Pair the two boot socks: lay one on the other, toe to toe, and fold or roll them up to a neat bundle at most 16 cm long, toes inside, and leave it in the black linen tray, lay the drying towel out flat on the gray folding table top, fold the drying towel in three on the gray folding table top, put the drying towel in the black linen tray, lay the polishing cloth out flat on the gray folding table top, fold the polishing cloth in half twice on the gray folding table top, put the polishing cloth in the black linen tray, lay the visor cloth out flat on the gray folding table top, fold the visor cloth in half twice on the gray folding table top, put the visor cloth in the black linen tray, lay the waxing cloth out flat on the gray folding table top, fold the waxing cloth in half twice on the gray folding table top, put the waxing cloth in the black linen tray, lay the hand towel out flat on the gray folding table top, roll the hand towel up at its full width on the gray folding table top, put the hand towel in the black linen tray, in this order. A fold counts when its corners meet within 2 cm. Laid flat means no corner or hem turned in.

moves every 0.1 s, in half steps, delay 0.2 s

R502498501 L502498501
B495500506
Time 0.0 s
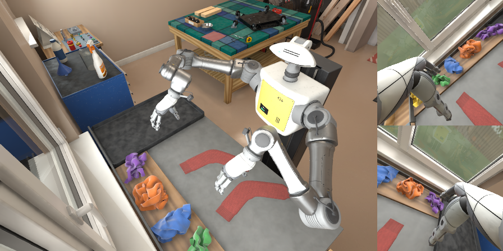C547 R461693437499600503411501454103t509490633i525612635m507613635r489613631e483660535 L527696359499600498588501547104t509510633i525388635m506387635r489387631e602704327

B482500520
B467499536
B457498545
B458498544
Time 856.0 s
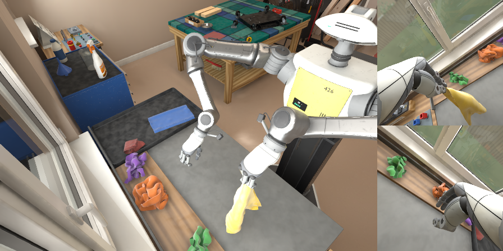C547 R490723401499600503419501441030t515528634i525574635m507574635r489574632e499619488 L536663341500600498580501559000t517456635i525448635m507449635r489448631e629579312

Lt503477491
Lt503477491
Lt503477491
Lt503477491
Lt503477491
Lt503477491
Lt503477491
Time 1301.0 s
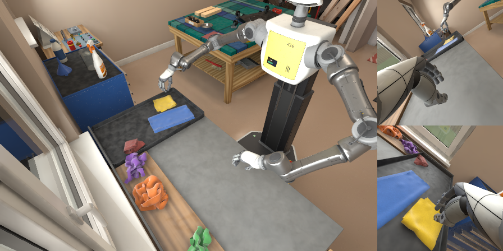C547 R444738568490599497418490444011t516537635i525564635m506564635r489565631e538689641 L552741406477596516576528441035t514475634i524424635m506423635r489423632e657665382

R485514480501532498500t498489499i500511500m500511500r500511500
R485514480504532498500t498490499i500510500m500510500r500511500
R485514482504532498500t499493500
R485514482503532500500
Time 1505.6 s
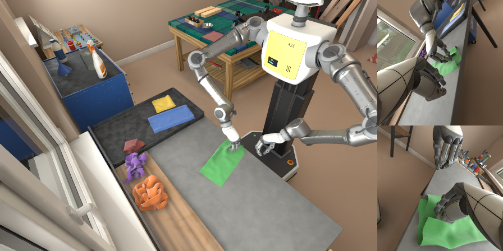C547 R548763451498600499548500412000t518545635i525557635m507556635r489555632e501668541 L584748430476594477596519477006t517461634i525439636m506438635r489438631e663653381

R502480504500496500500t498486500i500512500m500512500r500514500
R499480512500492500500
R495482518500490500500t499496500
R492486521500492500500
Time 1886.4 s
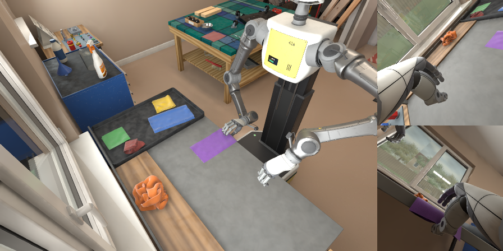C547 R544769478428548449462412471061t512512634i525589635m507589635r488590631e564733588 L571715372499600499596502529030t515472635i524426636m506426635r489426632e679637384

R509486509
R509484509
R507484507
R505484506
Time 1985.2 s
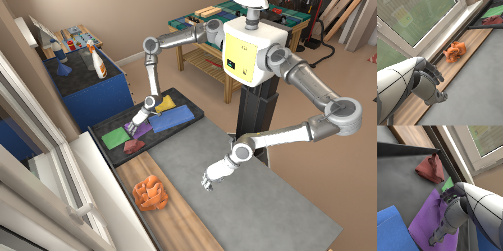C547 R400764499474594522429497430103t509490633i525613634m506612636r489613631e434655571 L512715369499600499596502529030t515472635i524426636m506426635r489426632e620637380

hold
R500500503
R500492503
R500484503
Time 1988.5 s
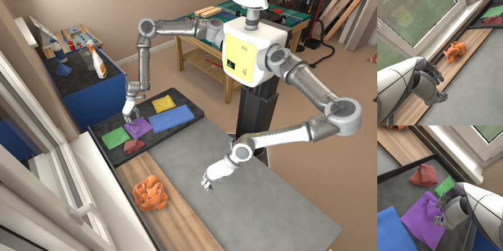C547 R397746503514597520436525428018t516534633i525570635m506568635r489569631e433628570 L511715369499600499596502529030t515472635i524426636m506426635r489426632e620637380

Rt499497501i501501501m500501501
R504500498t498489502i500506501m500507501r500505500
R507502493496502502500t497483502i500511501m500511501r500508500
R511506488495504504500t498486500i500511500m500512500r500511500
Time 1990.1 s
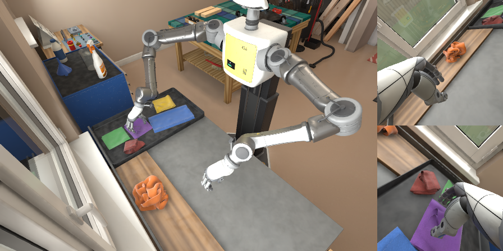C547 R402754493503600506423507437074t511506634i525596635m506596635r489597632e434649578 L511715369499600499596502529030t515472635i524426636m506426635r489426632e620637380

R507526493495504507500e506534492
R505524496495504507500
R504518498
R504512501499502502500
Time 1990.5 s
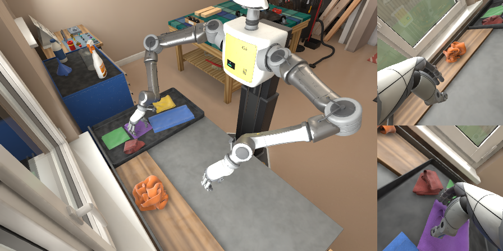C547 R404759490500600503421502439074t511506634i525596635m506596635r489597632e435656577 L511715369499600499596502529030t515472635i524426636m506426635r489426632e620637380

hold
R502500501
hold
hold
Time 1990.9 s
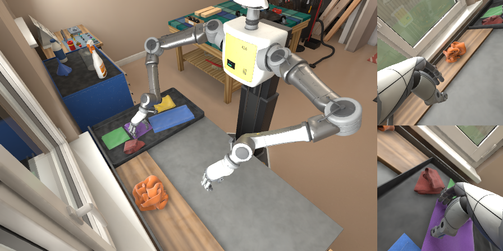C547 R404762489498600502420500440074t511506634i525596635m506596635r489597632e435659577 L511715369499600499596502529030t515472635i524426636m506426635r489426632e620637380

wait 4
R500498503
hold
hold
hold
R499502502
R497506500
R497508500
R499506502
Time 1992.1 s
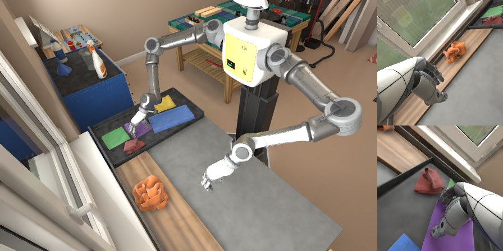C547 R404762489498600502420500440074t511506634i525596635m506596635r489597632e436660577 L511715369499600499596502529030t515472635i524426636m506426635r489426632e620637380

R500502500
hold
hold
Rt500501500
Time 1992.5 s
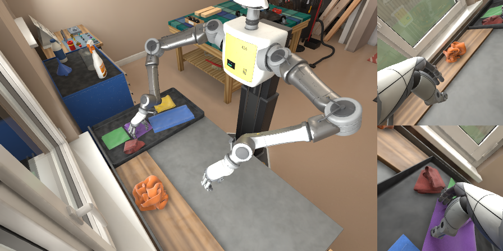C547 R403763489498600502420500440074t511505634i525596635m506596635r489597632e436661576 L511715369499600499596502529030t515472635i524426636m506426635r489426632e620637380

hold
R502502501
hold
Rt500502500
R500504503
hold
hold
hold
Rt500503500m501500500
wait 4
Rm500501501
hold
hold
R499504502t500503500
R494504501m500501500
R490504500
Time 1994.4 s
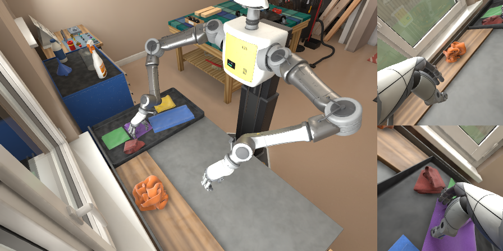C547 R403763489498600502420500440074t511506634i525596635m507596635r489597632e436661576 L512715369499600499596502529030t515472635i524426636m506426635r489426632e620637380

R487504501
R486502502
R488504504
R490504503t500502501m499502501
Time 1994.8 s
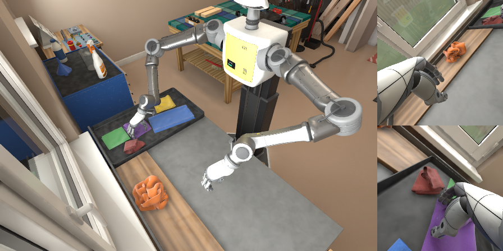C547 R401763489498600502420500440073t511506634i525596635m507596635r489597632e436661575 L512715369499600499596502529030t515472635i524426636m506426635r489426632e620637380

hold
hold
Rm500501500
hold
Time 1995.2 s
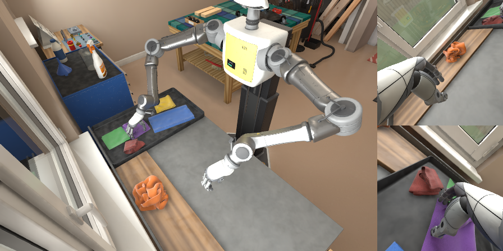C547 R400763488498600502420500440074t511506634i525596635m506597635r489597632e436661575 L512715369499600499596502529030t515472635i524426636m506426635r489426632e620637380

R499504504
Rt500502500
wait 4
R498504503
Rt500501499m501500500
R499504504
hold
hold
hold
R504504505t500499501i500502500m500502500r500502500
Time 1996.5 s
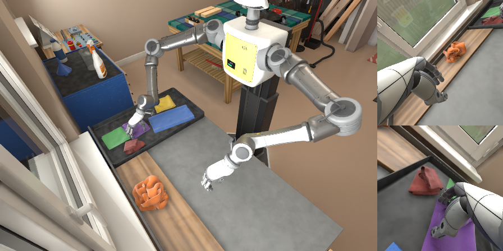C547 R399763488498600502420500440074t511506633i525596635m507596635r489597632e436661575 L511715369499600499596502529030t515472635i524426636m506426635r489426632e620637380

R507502507t499495501i500506500m499506500r500505500
R509502511t498490500i500509500m499511500r500509500
R511504512t498485499i500511500m499515500r500510500
R512504511t497483497m500517499r500510500
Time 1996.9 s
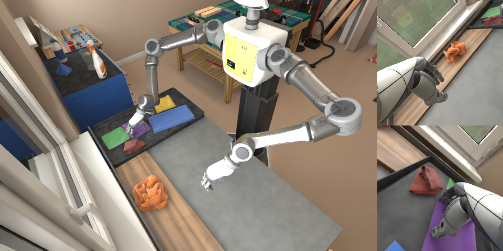C547 R400763489498600502420500440080t511504634i525600635m506600635r489600632e436661575 L511715369499600499596502529030t515472635i524426636m506426635r489426632e620637380

R512502511t498485496m500515499r500507500
R509502509t499493498i500504500m500511499
Rt500501501m500503500
R502502504t501505502i500503499m500495500
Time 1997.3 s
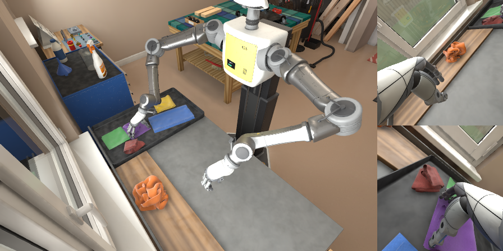C547 R402764491498600502420500440103t508485631i525610635m506619635r489612632e436661578 L511715369499600499596502529030t515472635i524426636m506426635r489426632e620637380

Rm500492501
Rt501504501m500493501
Rm501494501
Rt500503501i500499501
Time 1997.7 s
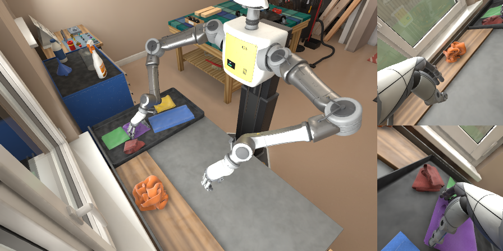C547 R403764491498600502420500440103t508488632i525613634m506616635r489613632e436662578 L512715369499600499596502529030t515472635i524426636m506426635r489426632e620637380

Rm501495501
Rt500503501m500496501
R503500502m500496501
R503492502
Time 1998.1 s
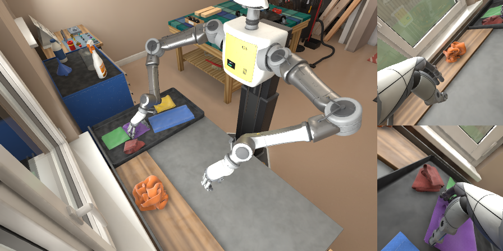C547 R403764491498600502420500440103t509489633i525613635m507613635r489613632e436662578 L511715369499600499596502529030t515472635i524426636m506426635r489426632e620637380

R500482503
R500476503t500500501m500501500
R500478503t500499500m500503500
R502486501
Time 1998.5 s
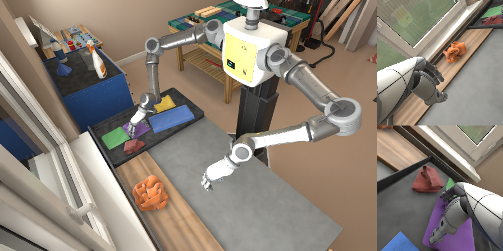C547 R403762491498600502420500440103t509491633i525612635m507610636r489613632e436660579 L511715369499600499596502529030t515472635i524426636m506426635r489426632e620637380

Rt500499500
hold
hold
R499496502t500503501i500497501m500498500r500498500
R496494499t501507501i500494501m500494500r500495500
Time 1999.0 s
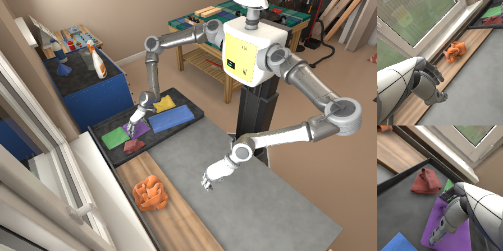C547 R403759491498600502420500440103t509490633i525612635m507613636r489613632e435658579 L511715369499600499596502529030t515472635i524426636m506426635r489426632e620637380

R492494497t502510500i500491500m500491499r500492500
R491494496t502511500i500490500m500490500r500490500
R493496495t500503500i500496500m500501500r500495500
R493496495t500510501i500495501m500496500r500495500
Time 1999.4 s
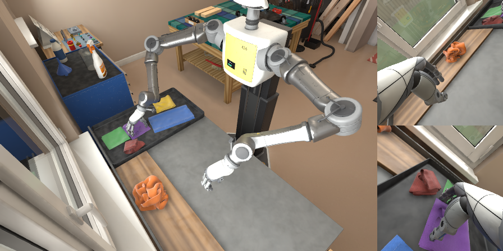C547 R401759490498600502420500440089t510499634i525604636m507605635r489606632e435658579 L511715369499600499596502529030t515472635i524426636m506426635r489426632e620637380

R495498497t500501500i500500499m500499500r500500499
R494500498t500502499i500498499m500496499r500497500
R497504498i500498499m500495500r500497500
R498508499t500512500i500494501
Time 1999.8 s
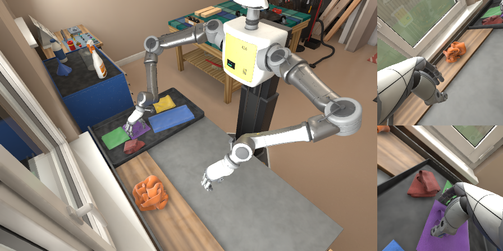C547 R400759489498600502420500440078t511506634i525599636m507602635r489601631e435658577 L511715369499600499596502529030t515472635i524426636m506426635r489426632e620637380

R499508502t500500501i500499500m500499500r500499500
R499508502t500498500m500499500
R500504503
hold
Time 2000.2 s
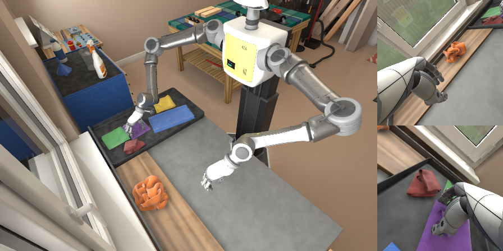C547 R399760489498600502420500440071t512509635i525596636m507598635r489598631e435659576 L511715369499600499596502529030t515472635i524426636m506426635r489426632e620637380

hold
hold
R502502497
R503506492
R503508495
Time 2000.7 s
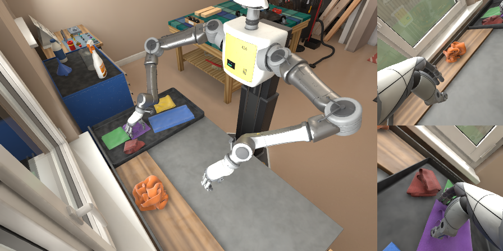C547 R399761489498600502420500440076t511505634i525597635m507597635r489598631e435660576 L511715369499600499596502529030t515472635i524426636m506426635r489426632e620637380

R503508500
hold
R500500503
hold
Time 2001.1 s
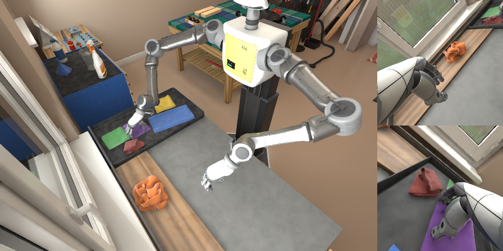C547 R400763488498600502420500440076t511505634i525597635m507597635r489598631e436661575 L511715369499600499596502529030t515472635i524426636m506426635r489426632e620637380

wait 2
R502500501
R502502501
R502504501
R500504503
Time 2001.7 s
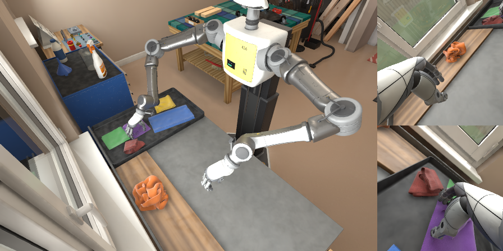C547 R399763488498600502420500440076t511505634i525597635m507597635r489598631e436662575 L511715369499600499596502529030t515472635i524426636m506426635r489426632e620637380

R500504503
hold
Rm500501500
hold
hold
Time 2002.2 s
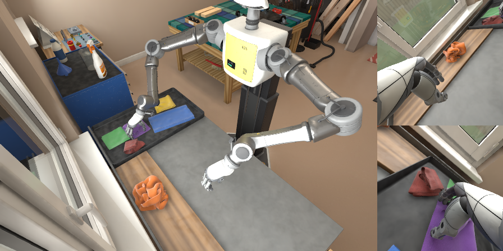C547 R399763488498600502420500440076t511504634i525597635m507597635r489598631e436662575 L512715369499600499596502529030t515472635i524426636m506426635r489426632e620637380

R503504502t500501500
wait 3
R500504503500500497500t500501501m499501501
hold
hold
R503504502t500502500
Rt500499500i500498500m500500501r500499500
